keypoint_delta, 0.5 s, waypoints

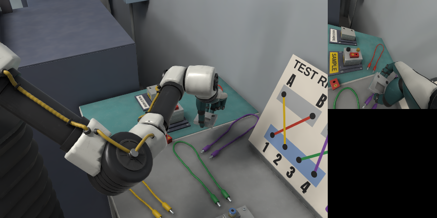R 111 612 757, 0 100 -1, 41 0 91, 50, tips 15 14 124, 23 79 125, 6 79 125, -10 42 56, -22 42 51. Base. Camera 717, -2 61 79, 100 3 0

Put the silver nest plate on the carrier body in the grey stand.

R425490614525501510472501493t501515498i499493499m500492498r500502499l501499501 B500500500
